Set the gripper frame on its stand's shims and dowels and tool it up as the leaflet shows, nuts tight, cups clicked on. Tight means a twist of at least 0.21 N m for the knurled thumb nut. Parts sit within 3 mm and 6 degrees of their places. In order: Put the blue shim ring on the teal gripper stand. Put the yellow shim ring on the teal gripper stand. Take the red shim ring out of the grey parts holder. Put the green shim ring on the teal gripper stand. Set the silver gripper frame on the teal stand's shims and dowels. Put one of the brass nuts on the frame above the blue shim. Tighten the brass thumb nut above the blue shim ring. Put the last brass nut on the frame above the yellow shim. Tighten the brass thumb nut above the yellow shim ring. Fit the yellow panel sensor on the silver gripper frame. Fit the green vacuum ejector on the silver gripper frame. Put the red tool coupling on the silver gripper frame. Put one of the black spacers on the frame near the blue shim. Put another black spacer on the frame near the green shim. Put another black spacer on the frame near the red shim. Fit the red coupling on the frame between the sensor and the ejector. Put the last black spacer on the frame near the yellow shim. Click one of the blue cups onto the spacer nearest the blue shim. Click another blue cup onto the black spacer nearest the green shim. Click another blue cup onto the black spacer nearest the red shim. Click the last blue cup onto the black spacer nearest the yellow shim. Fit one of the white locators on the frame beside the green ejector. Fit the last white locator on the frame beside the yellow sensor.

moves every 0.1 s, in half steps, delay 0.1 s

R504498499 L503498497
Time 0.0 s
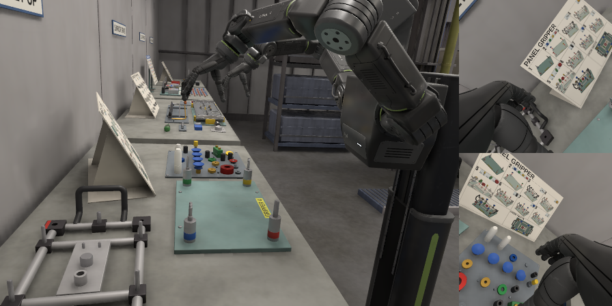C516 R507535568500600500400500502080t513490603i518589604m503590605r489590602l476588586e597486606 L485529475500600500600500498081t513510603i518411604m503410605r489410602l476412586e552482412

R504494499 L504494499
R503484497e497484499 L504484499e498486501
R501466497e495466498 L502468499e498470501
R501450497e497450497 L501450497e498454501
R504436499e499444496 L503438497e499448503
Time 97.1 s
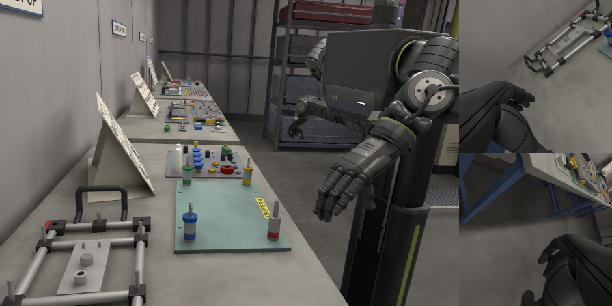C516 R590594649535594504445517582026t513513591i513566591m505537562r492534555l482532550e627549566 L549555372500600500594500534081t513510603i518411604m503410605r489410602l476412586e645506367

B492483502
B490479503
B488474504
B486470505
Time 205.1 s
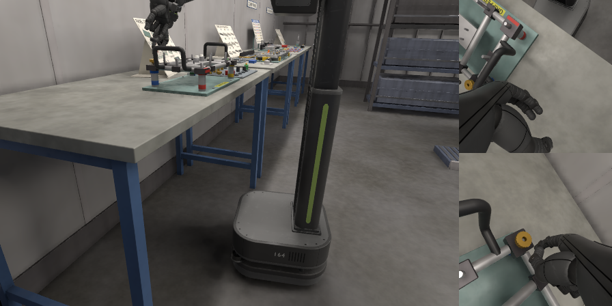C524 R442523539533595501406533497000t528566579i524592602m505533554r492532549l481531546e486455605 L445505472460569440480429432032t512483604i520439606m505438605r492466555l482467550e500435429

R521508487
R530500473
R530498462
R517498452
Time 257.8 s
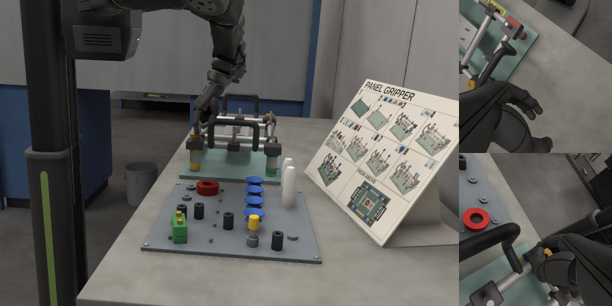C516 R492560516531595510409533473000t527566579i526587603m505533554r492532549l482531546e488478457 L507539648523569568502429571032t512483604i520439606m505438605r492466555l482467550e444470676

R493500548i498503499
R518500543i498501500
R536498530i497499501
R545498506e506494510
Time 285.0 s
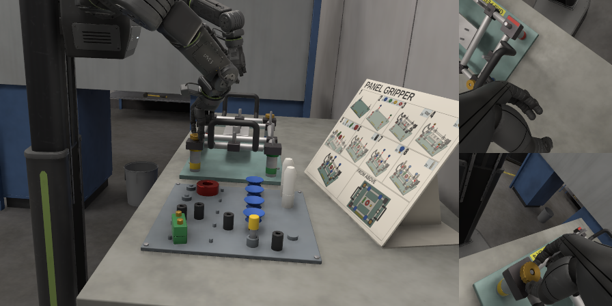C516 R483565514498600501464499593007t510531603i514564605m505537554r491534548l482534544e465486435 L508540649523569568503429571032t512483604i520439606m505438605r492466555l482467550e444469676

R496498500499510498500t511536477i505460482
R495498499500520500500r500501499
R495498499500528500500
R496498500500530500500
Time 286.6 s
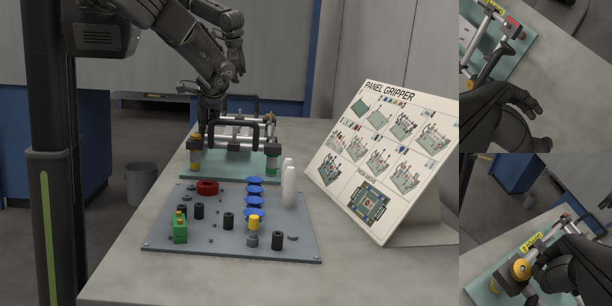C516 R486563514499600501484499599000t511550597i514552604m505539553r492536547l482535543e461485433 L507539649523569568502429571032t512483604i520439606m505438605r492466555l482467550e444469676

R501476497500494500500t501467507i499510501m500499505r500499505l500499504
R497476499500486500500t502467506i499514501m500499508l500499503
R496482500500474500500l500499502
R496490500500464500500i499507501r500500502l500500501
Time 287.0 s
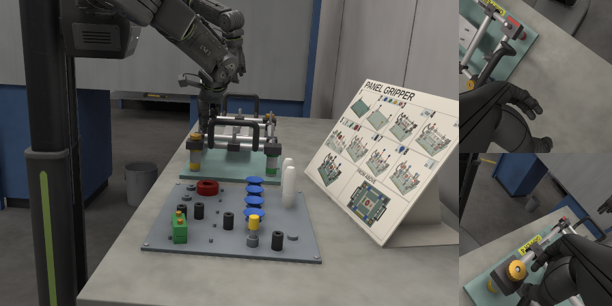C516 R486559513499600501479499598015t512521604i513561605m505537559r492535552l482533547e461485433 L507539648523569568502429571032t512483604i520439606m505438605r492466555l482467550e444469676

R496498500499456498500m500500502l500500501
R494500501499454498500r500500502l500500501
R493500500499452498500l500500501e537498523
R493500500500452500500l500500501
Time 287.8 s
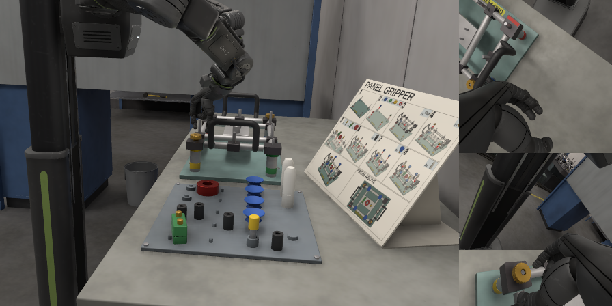C516 R485559514499600500428499570024t513514604i512565606m505537562r492534555l482533550e472485440 L507539649523569568502429571032t512483604i520439606m505438605r492466555l482467550e444468676

R493500500499454498500
R493502500499454498500
R493502500500454500500
R493500500500452500500e535494533
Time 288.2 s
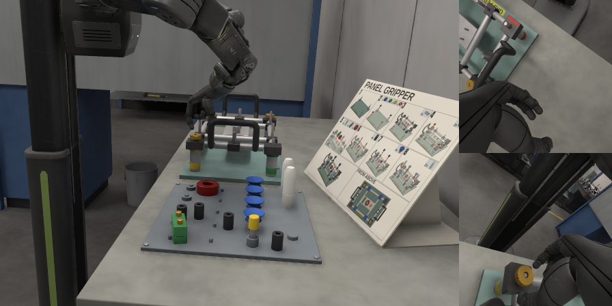C516 R484559514500600500413500550024t513514604i512565606m505537562r492534555l482533550e476485443 L507539649523569568502429571032t512483604i520439606m505438605r492466555l482467550e444468676

R493500500500454500500
R493500500499456498500
R496500500499464498500
R496500500500474500500e521494525
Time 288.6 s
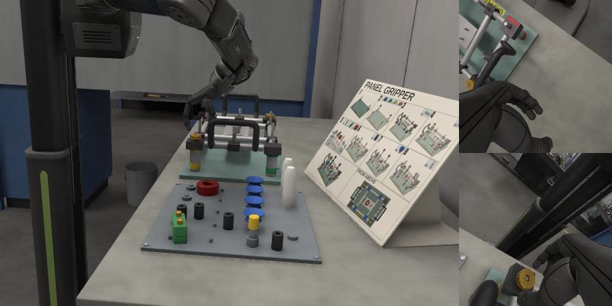C516 R483560514501600500402500522024t513514604i512565606m505537562r492534555l482533550e482484449 L507539649523569568502429571032t512483604i520439606m505438605r492466555l482467550e444468676

R497500499500484500500
hold
hold
hold
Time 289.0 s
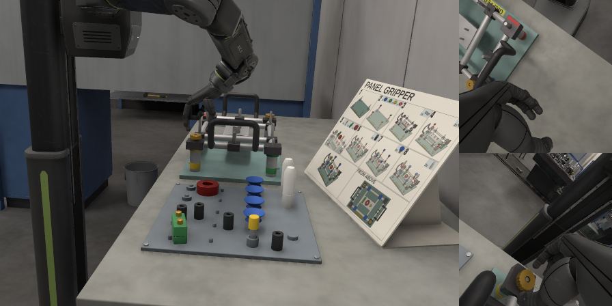C516 R483560514500600500401500515024t513514604i512565606m505537562r492534555l482533550e484483451 L507539649523569568502429571032t512483604i520439606m505438605r492466555l482467550e444468676

R492508502 Le498512501
R489518504
R489526504
R492526502
R496520500
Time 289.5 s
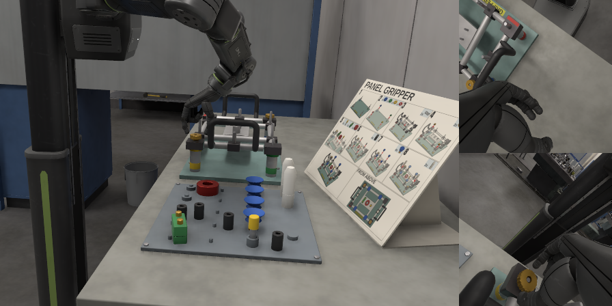C516 R482562514500600500401500515024t513514604i512565606m505537562r492534555l482533550e484485452 L507539649523569568503429571032t512483604i520439606m505438605r492466555l482467550e444470677

hold
hold
Rt500502501i500496500
Rt500504501i500494500
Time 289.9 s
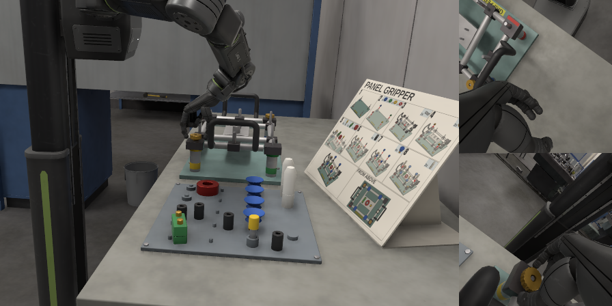C516 R481565515500600500401500515024t513514604i512565606m505537562r492534555l482533550e485487452 L507539649523569568502429571032t512483604i520439606m505438605r492466555l482467550e444470677

Rt500505500i500493499
Rt500505500i500493500
Rt500505500i500498500
Rt500504500i500499500
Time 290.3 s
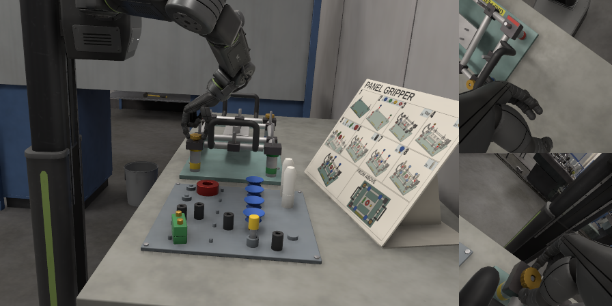C516 R481565515500600500401500515016t513519605i512559606m505537562r492534555l482533550e485487452 L507539649523569568502429571032t512483604i520439606m505438605r492466555l482467550e444470676

Rt500507499i501490498
Rt502523492i504474491m500500498r500500498l500500498
Rt504536483i507462480m500500497
Rt505540479i509459476r500500497
R499500498500502500500t505540478i509459475m500500497l501500498
R499500498500514500500r500500498
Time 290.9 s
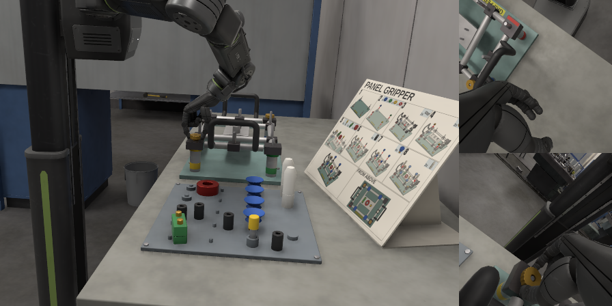C516 R481565515500600500401500515012t513523604i512557605m506537560r492534553l482533548e485487452 L507539649523569568502429571032t512483604i520439606m505438605r492466555l482467550e444470676

R496500498500530500500t504539479m500500497r500500498l501500498
R496498498500544500500t504538479i509458475r500500498l500500498
R496498498500552500500
R496498500502554499500t508538479m500500497r500500498l500500498
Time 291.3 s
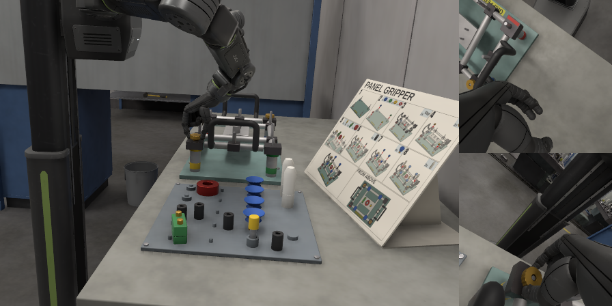C516 R481565514500600500405500533011t510524604i513558605m506537557r492534551l483533546e482487449 L507539649523569568502429571032t512483604i520439606m505438605r492466555l482467550e444470677

R497498502502550499500e469498472
R499498503502534499500
R499498503t514538479i507459476m500501498r500501498l500501499
hold
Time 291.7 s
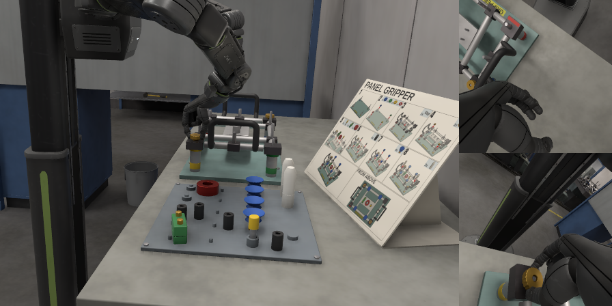C516 R481565514500600500417500556010t505524603i515557605m506537554r492534549l482533544e477487444 L507539648523569568502429571032t512483604i520439606m505438605r492466555l482467550e444470676

Rt516538479
hold
R499498503500502500500t517538478i507460477r499501499l500501499
R499498503499514498500
R499498503499526498500
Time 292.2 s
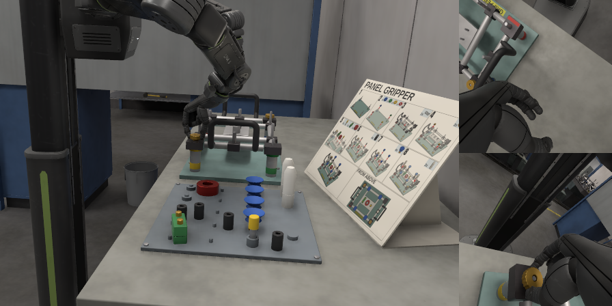C516 R481565514500600500418500557011t506524603i515557605m506538553r492535547l482535543e476487443 L507539648523569568502429571032t512483604i520439606m505438605r492466555l482467550e444470676

R498498501500536500500t517539478r500501500
R500498500500538500500
R500498500500530500500t519539477
hold
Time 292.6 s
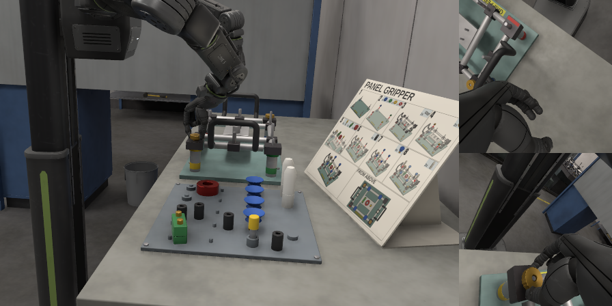C516 R481565514500600500430500572011t505524603i515557605m506538553r492536547l482535543e473487441 L507539649523569568502429571032t512483604i520439606m505438605r492466555l482467550e444470676

hold
hold
R501498502501512497500
R500498500501522497500
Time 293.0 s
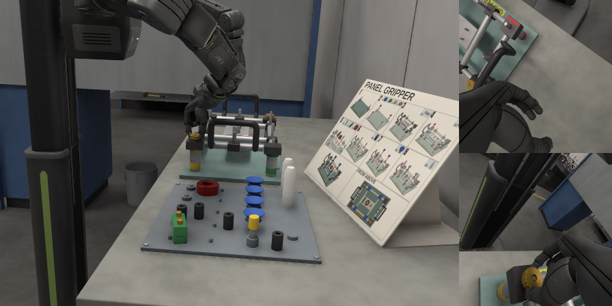C516 R481565514500600500433500575011t506524603i515557605m506538553r492536547l482535543e471487439 L507539649523569568502429571032t512483604i520439606m505438605r492466555l482467550e444470676

R500498500501530497500
R500498500500532500500
R500498500500524500500
hold
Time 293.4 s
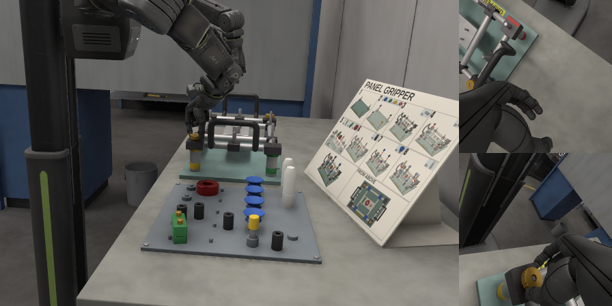C516 R481565514500600500446500584011t506524603i515557605m506538553r492536547l482535543e468487437 L507539649523569568502429571032t512483604i520439606m505438605r492466555l482467550e444470676

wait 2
Rt518538479i506462480
Rt517531486i503471489m500499503
Rt513514498i500491500m499498519r500500501
Rt508489504i501512503m498513542r500499503l501499502
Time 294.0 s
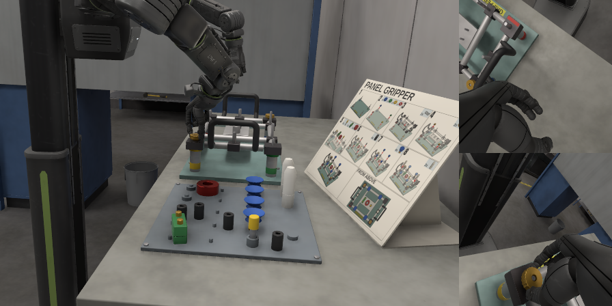C516 R481565514500600500448500585011t505524603i515558606m506537554r492536547l482535543e467487437 L507539649523569568502429571032t512483604i520439606m505438605r492466555l482467550e444470676

Rt503471501i505528499m499540547r500497504l501498504
R495500499500502500500t503470499i505527497m500554533r500499504l500499504
Rt502476497i504520496l500499503
Rt503488497i502508498m502540507r500500502
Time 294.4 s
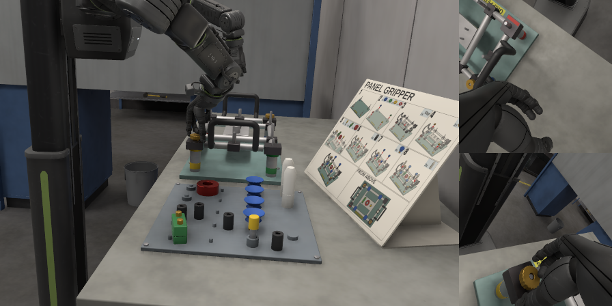C516 R482564514501600501449500586059t510498605i518584606m504557599r492534551l482534546e466487436 L507539649523569568502429571032t512483604i520439606m505438605r492466555l482467550e444470676

Rm502534506r500500502l500500501
Rt500497499m502539503l500500501
Rm502543501r500500502l500500501
Rm501547499l500500501
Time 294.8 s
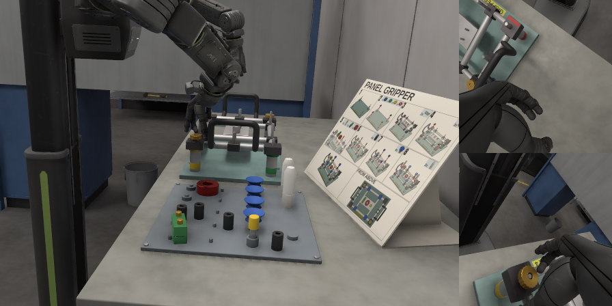C516 R482563514501600502450499587074t513490603i520589604m505564602r492534553l482533548e466487436 L508539648523569568503429571032t512483604i520439606m505438605r492466555l482467550e444470676

Rm500519497l500500501
R497496499m499494502r500500501l500500501
R499488498m499487504
R499478498m499489503
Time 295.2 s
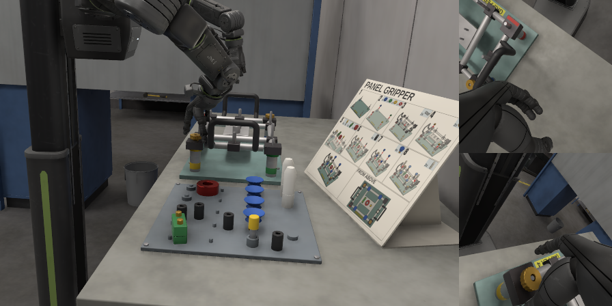C516 R481565515500600500449500586080t512489603i520589604m506601603r492534555l482533549e467488436 L507539649523569568502429571032t512483604i520439606m505438605r492466555l482467550e444470676

R499458498500504500500l501500501e491480493
R500438496500508500500t500508501i500497501m500495500
R503416485500514500500t500513502i500492501m500491500
R508404470500520500500t500516501i500488501m500488500
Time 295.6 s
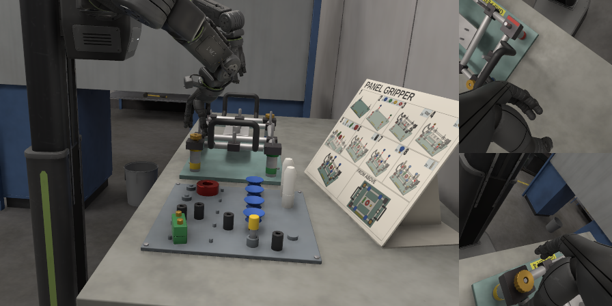C516 R481559514500600500451500587080t512491603i520588605m505590605r492534555l482533550e465485435 L507540649523569568503429571032t512483604i520439606m505438605r492466555l482467550e444470676

R516404444500524500500t500513500i500489500m500488500
R523412421500526500500t500511500i500490500m500488500
R532432397498526501500t500511500i500490500m500488500
R538454383498526501500t500509500i500489500m500488500
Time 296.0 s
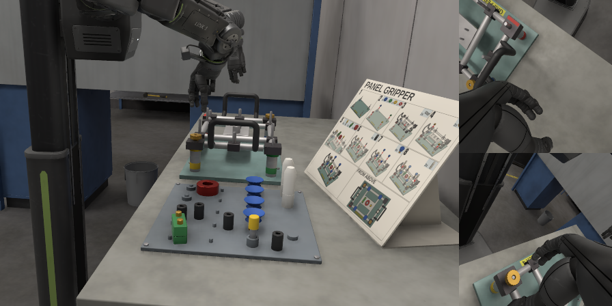C516 R485541504501600500465500594051t512509605i520573606m505573605r492534555l483533550e447482427 L507539649523569568502429571032t512483604i520439606m505438605r492466555l482467550e444470676

R540476374499526503500i500489500m500488500
R542494371500526500500t500504500i500495500m500495500
R542508371500526500500t500503500i500495500m500495500
R542518371498526501500t501508499i500495499m500496499r500500499l500500499
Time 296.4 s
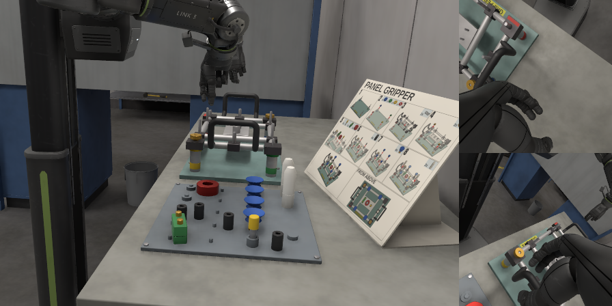C516 R491537486501600501478499598033t512517605i520562606m505562605r492534555l483533550e437484425 L507539649523569568502429571032t512483604i520439606m505438605r492466555l482467550e444470676

R542528371498528501500t500501500i500498500m500498500r500499500l500499500
R541534373497528499500
R540542374497528499500r500500501
R539546377497526499500t500499500
